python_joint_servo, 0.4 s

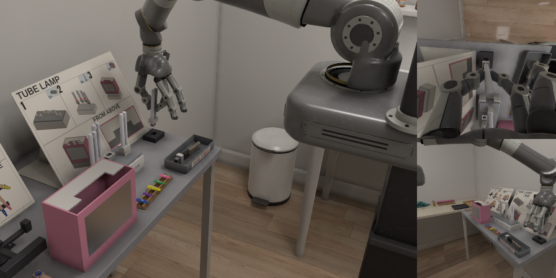R joints 0 77 -43 64 33 67 116, 702 -252 127, 0 0 -100, -100 1 0, 4, tips 0 -14 175, 30 95 176, 0 14 178, -30 95 176. Torso joints 930. Camera -40 930 765, 36 -80 -48, -90 -43 4
arm.servo_j([-0.006, 1.338, -0.747, 1.120, 0.582, 1.173, 2.021])
arm.gripper.move(0.004)
arm.move_thumb(0.000, -0.014, 0.175)
arm.move_index(0.030, 0.095, 0.176)
arm.move_middle(0.000, 0.014, 0.178)
arm.move_ring(-0.030, 0.095, 0.176)
torso.move(0.930)

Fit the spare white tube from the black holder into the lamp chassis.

arm.servo_j([-0.014, 1.312, -0.754, 1.136, 0.566, 1.189, 2.016])
arm.gripper.move(0.000)
arm.move_thumb(0.000, -0.003, 0.171)
arm.move_index(0.030, 0.096, 0.176)
arm.move_middle(0.000, -0.004, 0.170)
